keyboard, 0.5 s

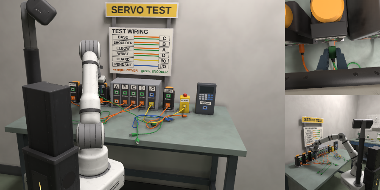R -290 434 1612, 7 92 39, 98 0 -18, 16. Base. Camera 557, 1 27 96, 100 -2 0

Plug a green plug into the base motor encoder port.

> d4 w19 x15
